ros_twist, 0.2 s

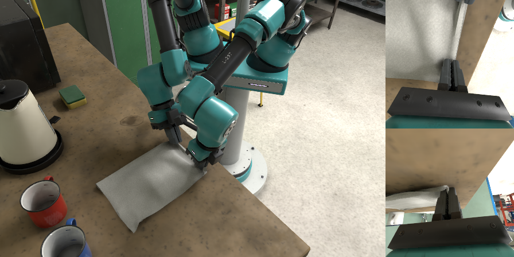R 679 -90 22, 34 41 -85, -81 59 -4, 2. L 744 5 18, -10 -22 -97, -81 58 -5, 3. Camera 1312 131 679, -71 -19 -68, -26 97 0

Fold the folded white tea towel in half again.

right_twist: {linear: {x: -0.003, y: 0.000, z: -0.002}, angular: {x: -0.02, y: 0.01, z: -0.01}}
right_gripper: {position: 0.000}
left_twist: {linear: {x: 0.000, y: -0.001, z: 0.000}, angular: {x: 0.00, y: 0.00, z: 0.00}}
left_gripper: {position: 0.000}
